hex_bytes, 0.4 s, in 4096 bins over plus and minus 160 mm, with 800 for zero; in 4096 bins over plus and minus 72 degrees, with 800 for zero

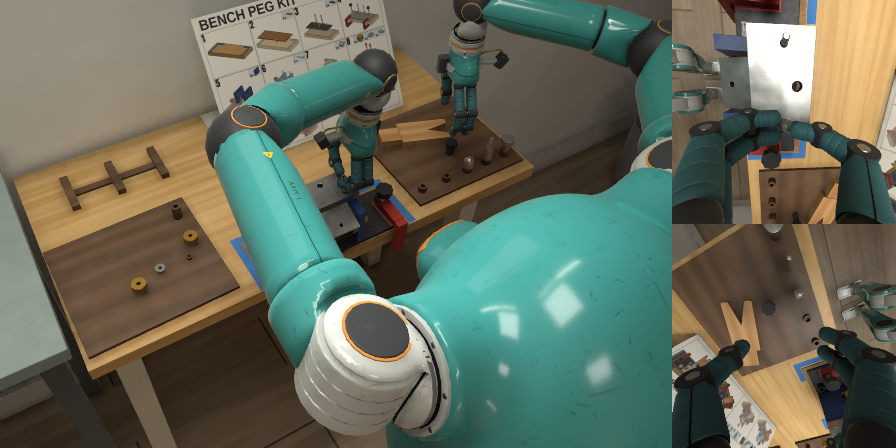R 249 792 979, 1 100 0, 17 0 -98, 76, tips 0 -47 146, 12 46 147, -12 46 147. L 37 824 821, -17 98 -3, -49 -6 87, 8, tips 0 14 129, 12 -11 131, -12 -10 131. Base. Camera 934, 2 75 66, 100 -3 0

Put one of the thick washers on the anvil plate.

8008008008008008006478008008008008008008008008007F87FB81E800800800FFF8008008008008187E98008147ED800800800
